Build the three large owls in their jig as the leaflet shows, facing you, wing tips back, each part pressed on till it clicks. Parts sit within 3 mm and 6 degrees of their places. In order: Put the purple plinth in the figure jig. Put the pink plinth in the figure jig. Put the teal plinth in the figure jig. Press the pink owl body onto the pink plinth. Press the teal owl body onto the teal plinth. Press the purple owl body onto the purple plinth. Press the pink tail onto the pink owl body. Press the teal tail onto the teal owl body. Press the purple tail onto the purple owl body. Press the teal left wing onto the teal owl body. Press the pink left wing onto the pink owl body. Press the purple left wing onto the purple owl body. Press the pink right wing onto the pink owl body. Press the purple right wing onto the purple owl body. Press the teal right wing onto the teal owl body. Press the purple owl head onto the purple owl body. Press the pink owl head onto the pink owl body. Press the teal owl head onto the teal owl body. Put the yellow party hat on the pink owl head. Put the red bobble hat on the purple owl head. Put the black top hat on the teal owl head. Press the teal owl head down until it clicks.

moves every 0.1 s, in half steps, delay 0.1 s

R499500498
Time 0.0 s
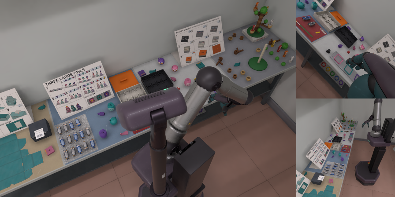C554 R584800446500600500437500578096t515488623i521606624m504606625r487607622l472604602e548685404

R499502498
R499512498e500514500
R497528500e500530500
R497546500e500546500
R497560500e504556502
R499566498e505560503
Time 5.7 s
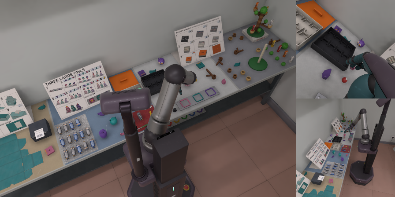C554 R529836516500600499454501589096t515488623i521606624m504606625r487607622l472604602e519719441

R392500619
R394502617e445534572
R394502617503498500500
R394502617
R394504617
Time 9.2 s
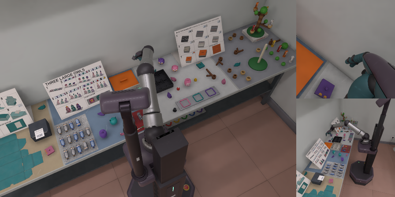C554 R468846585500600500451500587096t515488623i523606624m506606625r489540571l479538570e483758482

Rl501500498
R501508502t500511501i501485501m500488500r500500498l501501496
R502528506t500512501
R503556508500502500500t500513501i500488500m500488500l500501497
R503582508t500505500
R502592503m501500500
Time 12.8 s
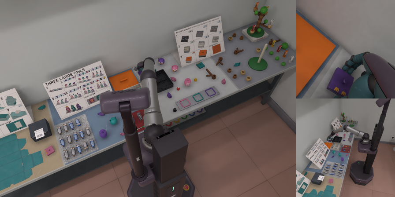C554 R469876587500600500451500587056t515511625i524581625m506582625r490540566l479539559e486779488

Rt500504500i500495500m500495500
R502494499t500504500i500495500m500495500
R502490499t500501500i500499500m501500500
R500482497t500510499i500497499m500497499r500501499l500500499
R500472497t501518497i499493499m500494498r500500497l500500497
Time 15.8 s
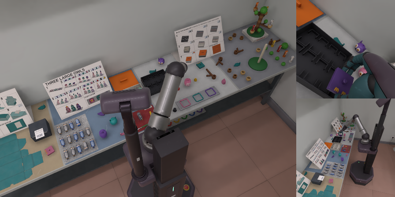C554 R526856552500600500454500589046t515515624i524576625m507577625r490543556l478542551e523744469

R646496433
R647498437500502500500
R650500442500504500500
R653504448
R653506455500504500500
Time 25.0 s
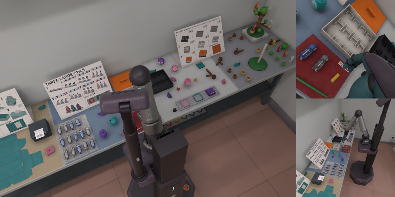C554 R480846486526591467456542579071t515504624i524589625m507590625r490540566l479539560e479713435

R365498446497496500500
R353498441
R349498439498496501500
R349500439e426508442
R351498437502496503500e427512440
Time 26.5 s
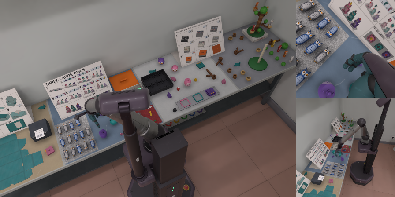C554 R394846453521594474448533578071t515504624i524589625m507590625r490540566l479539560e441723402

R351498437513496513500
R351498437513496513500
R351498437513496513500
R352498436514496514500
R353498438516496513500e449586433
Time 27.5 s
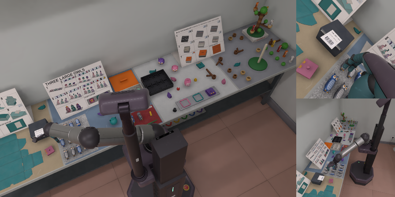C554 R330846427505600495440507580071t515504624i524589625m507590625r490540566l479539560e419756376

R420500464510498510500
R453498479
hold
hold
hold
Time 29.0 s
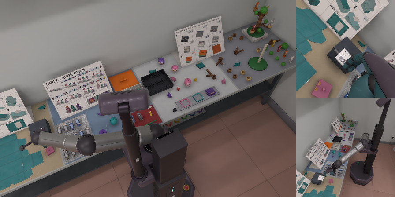C554 R316846421500600500439500579071t515504624i524589625m507590625r490540566l479539560e415765376

R495572497
R498588497
R502590499
R503576500
R503548500
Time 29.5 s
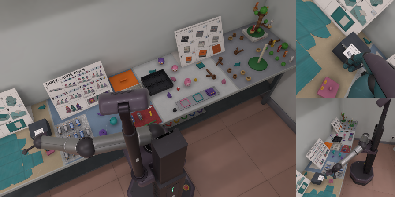C554 R315859421500600500439500579071t515504624i524589625m507590625r490540566l479539560e413773376

hold
R502506499
hold
hold
hold
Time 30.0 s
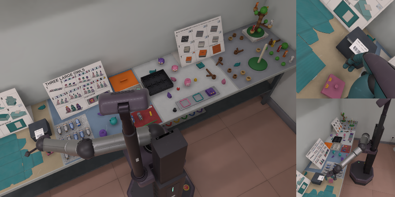C554 R315866421500600500439500579071t515504624i524589625m507590625r490540566l479539560e412777376

R507516502500502500500
R511532504
R511540504
R508536504
R504528502
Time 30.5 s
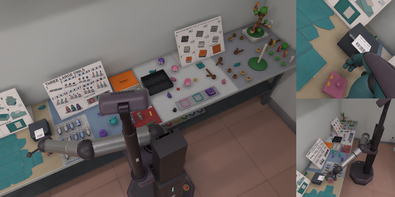C554 R316870422500600500440500580071t515504624i524589625m507590625r490540566l479539560e411779376

R503524500
R503524500
R502522499
R503516498
hold
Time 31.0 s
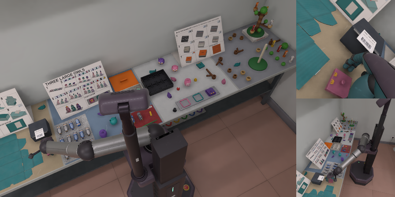C554 R316876422500600500440500580071t515504624i524589625m507590625r490540566l479539560e411783377

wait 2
R503500500m500499500
hold
Rt500505500i500494500m500495500
hold
Rt500505500
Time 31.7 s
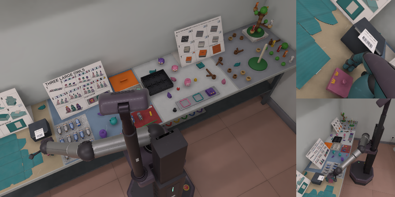C554 R316876422500600500439500580065t515507624i524585625m507589625r490540566l479539560e410784377

Rt500505500i500495500m500495500
Rt500505500i500495500
Rt500505500i500495500m500495500
Rt500504500i500495500m500495500
Rt500504500i500495500
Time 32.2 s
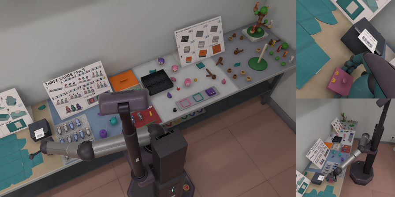C554 R316876422500600500439500580053t515513624i524579625m507584625r490540566l479539560e410784377

R502498499t500504500m500495500
R502494499t500499500i499500500m500495500
R502488499m500495500
R502478499m500495500
R503464500t500501500m499500500
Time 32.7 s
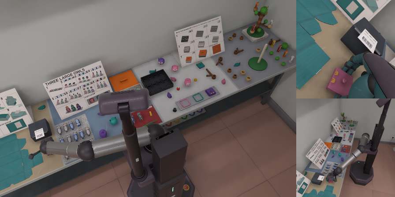C554 R316876422500600500440500580051t515512624i523579625m507578625r490540566l479539560e411784377

R503452500t500510499i500496499m500498499r500500499l500500499
R503448500t501519498i500492499m500494499r500500497l500500497e507474492
R502450499t501523496i499489498m500490497
R502462499r500500497l501500497
R503476500t501521496i499488498m499487497r500500497l501501498
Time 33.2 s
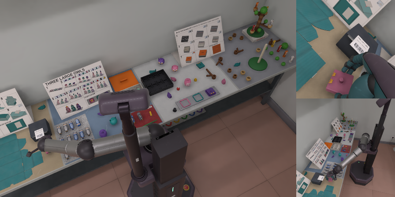C554 R316867422500600500439500580046t515516624i523577625m507578625r490540563l479539557e412778376

Rl501501498
Ri500492499r500500497l500500498
R502496499t501521496m500486496l500500498
Rr500501497l500500498
R502494499
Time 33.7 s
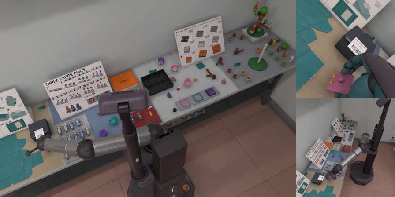C554 R316865422500600500440500580044t515517624i524573625m506578625r490540559l479540554e412777375

R503478500i499494499r500501498l500501498
R503458500
R502438499
R502428499r499501499l500501499
R502432499
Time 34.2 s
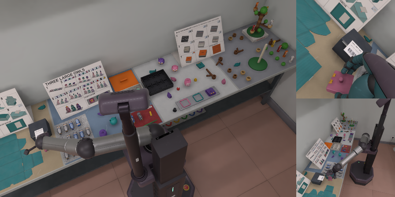C554 R316859422500600500440500580044t515517624i524573625m506578625r490541557l478541552e413774375

R503444500
R503464500t500521496r500502499
hold
hold
hold
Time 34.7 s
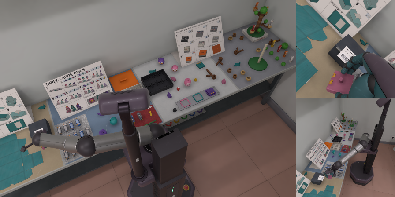C554 R316850422500600500440500580044t515517624i524573625m506578625r490543556l478542551e414768375

hold
B499498500
B498492500
R504496499 B496484500
B495475499
B493466499
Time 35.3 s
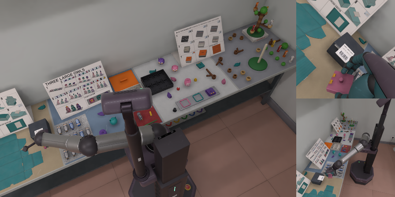C554 R320851423500600500440500580044t515517624i524573625m506578625r490543556l478542551e418767376

B491458499
B489451499
B487445498
B486440498
B486436499
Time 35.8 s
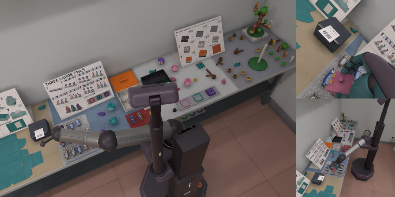C554 R348850430500600500440500580044t515517624i524573625m506578625r490543556l478542551e446767383

B485432499
B484430498
B484429498
B484429498
B485429498
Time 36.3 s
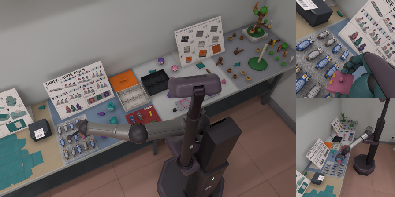C554 R385850440500600500440500580044t515517624i524573625m506578625r490543556l478542551e483767392

B485432498
B486435499
B486440499
B487445499
B489451498
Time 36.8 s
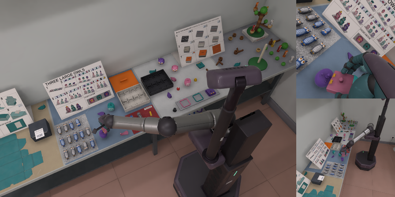C554 R418850448500600500441500581044t515517624i524573625m506578625r490543556l478542551e516768400

B491458499
B493466499
B494474499
Rm501485496 B496483499
B498492500
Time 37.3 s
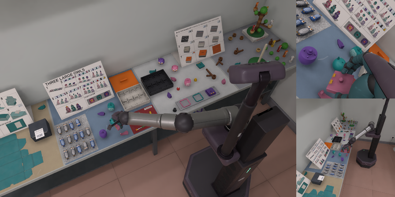C554 R434850453500600500441500581044t515517624i524573625m506578625r490543556l478542551e531768404

hold
hold
hold
hold
hold
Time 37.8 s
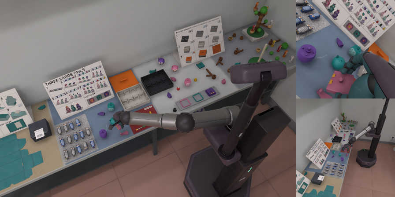C554 R435850453500600500441500581044t515517624i524573625m507578625r490543556l478542551e533767404

hold
R523498510500492500500
R549498523500484500500
R582496539500474500500
R607496551500464500500
R627498560500458500500
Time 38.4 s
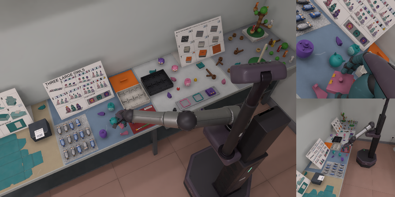C554 R443850457500600500434500575043t515517624i524573625m507578625r490543556l478542551e537756406

R637500563500454500500
R643500565500452500500
R642498563500452500500
R634496559498452501500
R625494554498456501500
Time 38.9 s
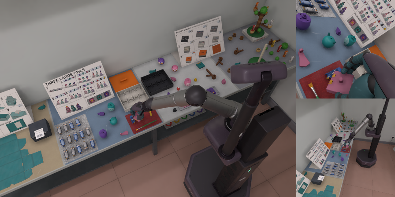C554 R468851469501600500415500553043t515517624i524573625m507578625r490543556l478542551e546736427

R618494552498458501500
R612494551500460500500
R611496553500462500500
R609496551498462501500
R611498553497462500500
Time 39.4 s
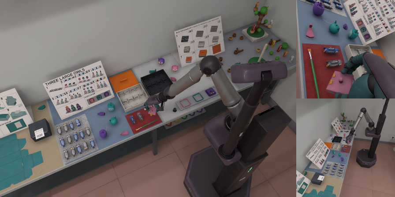C554 R494851481501600501403500524044t515517624i524573625m507578625r490543556l478542551e572726469

R612500554497462500500
R614504557497462500500
R617506558498460501500
R624510563498458501500e700592607
R632514566498454501500e707608586
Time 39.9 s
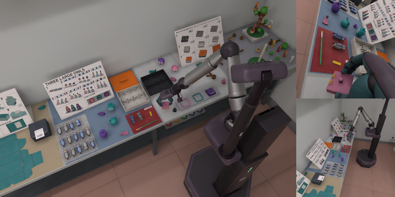C554 R514851491501600500400501499044t515517624i524573625m507578625r490543556l478542551e599733492

R638524567498454501500
R638534567498454501500
R623552558498458501500
R601564550500466500500
R568568531500476500500
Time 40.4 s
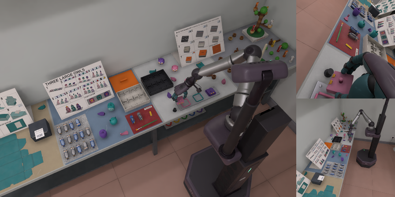C554 R541857504500600500405500468044t515517624i524573625m507578625r490543556l478542551e637755505

R538562516t502521496i498495500m500485495
R517542505499494498500
hold
R502508499
hold
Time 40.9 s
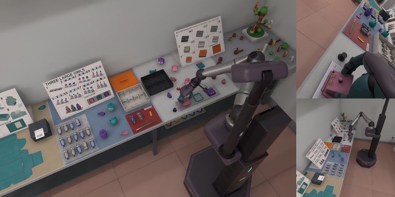C554 R549868508500600500409500458043t516517624i522572625m507578625r490543556l478542551e644767507

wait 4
R499498498
hold
hold
R499498498t500521496i500496499m499485495
hold
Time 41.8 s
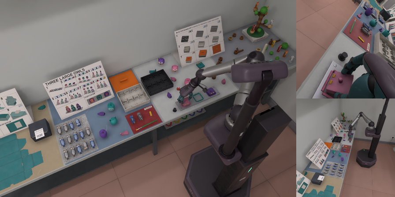C554 R549868508500600500409500458043t516517624i522572625m507578625r490543556l478542551e644767507

hold
R498500501492500499500
R498502504482500497500
R498504507475500494500
R498504507472500494500
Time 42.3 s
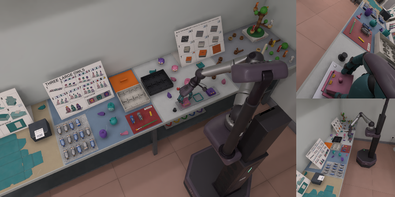C554 R549868509502600494409499458043t516516624i523572625m507578625r490543556l478542551e643769508

R498504507471498492500
R498506507469498494500
R498506507469498494500
R499508506469500494500
R499508506471500492500
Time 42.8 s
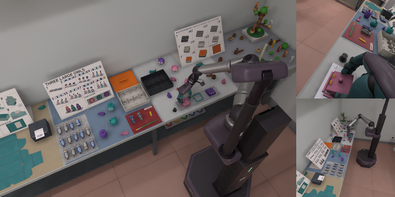C554 R549870510507596474409495458043t515516624i523572625m507578625r490543556l478542551e641777511

R499508506471500492500
R498510507471500492500
R499510506472500494500
R500506503481500495500
hold
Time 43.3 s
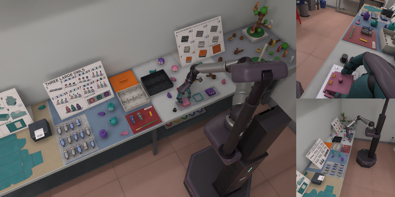C554 R549872510512588454409491459043t515516624i523572625m507578625r490543556l478542551e635787514

R500500500
hold
Rt499521496
hold
R500500500497500500500
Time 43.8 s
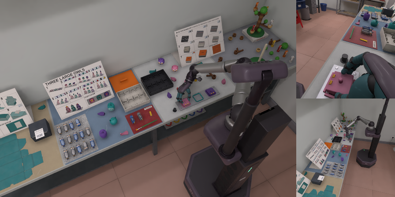C554 R549872510512587453409491459043t515517624i523572625m507578625r490543556l478542551e634787514

R500502500494500499500
R500504500492500499500
R501506502492500499500
R503508500490502497500
R502510499490502497500
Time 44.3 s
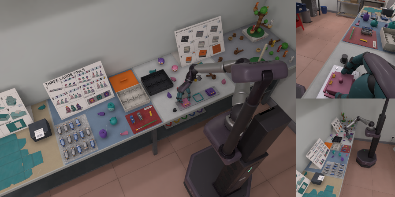C554 R548872511513585449409490460043t515517624i523572625m507578625r490543556l478542551e633789515

R502510499490502497500
hold
hold
hold
R503508495500500503500
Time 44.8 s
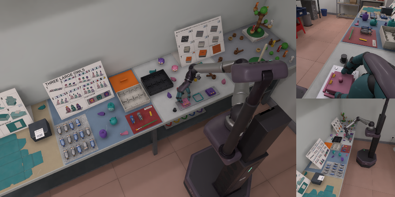C554 R548872511514582445409490461043t516517624i523573625m507578625r490543556l478542551e631790515

hold
hold
R502504493
R502500493
R502498493
R502496493
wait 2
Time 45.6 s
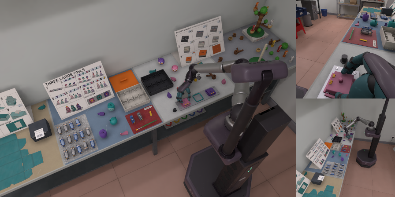C554 R549872511514582445409489461043t515517624i523573625m507578625r490543556l478542551e632790515

hold
hold
R500500497
R502502496
R502504496
R502506496
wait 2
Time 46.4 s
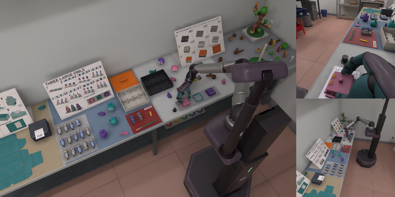C554 R549872510513582445409489461043t514517624i523572625m507578625r490543556l478542551e632790515

R502506496
R502512496t501521496e504516499
R502514496e504520499
hold
hold
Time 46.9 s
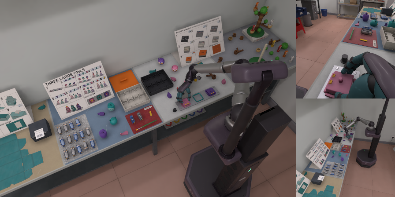C554 R549872511514583445409489461043t517517624i523573625m507578625r490543556l478542551e632791515

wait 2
R502504496t498514498i500496500m499489497
R500500500t499504500i500499500m500497500
R500498500t500499500i500501500m500501500
Rt500497500i500504500m500503500
Rt500495500i500508500m500505500
R500496497t499487500i500515500m500513500r500499502l500499501
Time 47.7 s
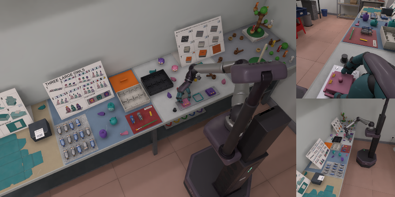C554 R549872511514582445409489461047t517515624i523574625m507581625r490543556l478542551e632792515

R500492497t499489500m500509500r500498506l501498505
R500486497t499493500m500504500r500498504l500498504
R502478499r500498507l501498506
R502470499
R502464499m499500500r500499505l501500504
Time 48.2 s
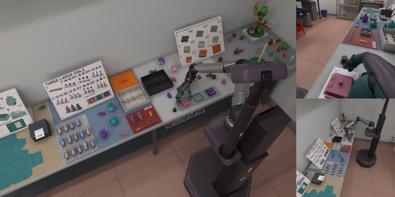C554 R549870511513582445409488461071t515503624i523589625m507590626r490541561l478539556e633790515

R502464499t500501500r500500502l500500502
R502474499
hold
hold
hold
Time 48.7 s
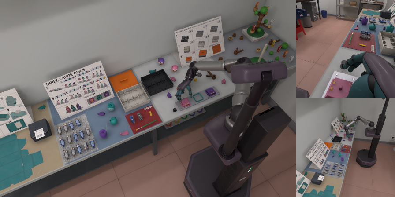C554 R549865511513582445409489461070t515504624i523589625m506590626r490540566l478539559e634787514

hold
R509492505500512497500
R518486513502524493500
R533482525503542488500
R543484532505556483500
R552488540505568478500
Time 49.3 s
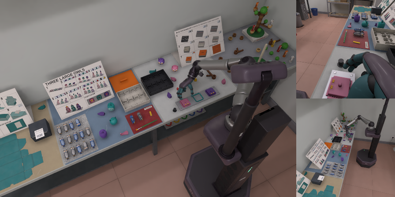C554 R552863514509582444404493475070t515504624i523589625m506590626r490540566l478539559e638783513

R559490545507576477500
R559492548507578477500
R558494551507580477500e551424449
R556494555507580477500
R555496556507578477500
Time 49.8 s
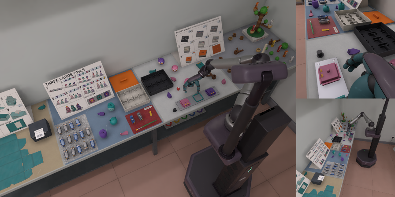C554 R562861523493585447404509527070t515504624i523589625m506590626r490540566l478539559e651769504

R553496560507578477500
R550496563507578477500
R548496567507578477500
R543496570507578477500
R541498574509578475500
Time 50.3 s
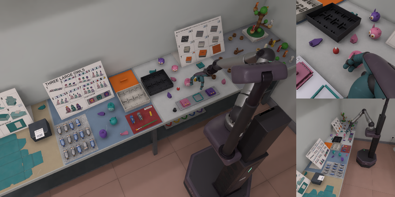C554 R573861538480589460440521577070t515504624i523589625m506590626r490540566l478539559e647748495

R538498580507578474500
R537498585507578474500
R534496591509578475500
R532496595509576475500
R529496597509576475500
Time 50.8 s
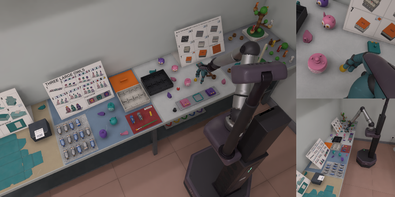C554 R580862554478594474488524596070t515504624i523589625m506590626r490540566l478539559e624737494

R526498600509576475500
R522498602509574475500
R521498606509574475500
R517498609507574474500
R514502611507574474500
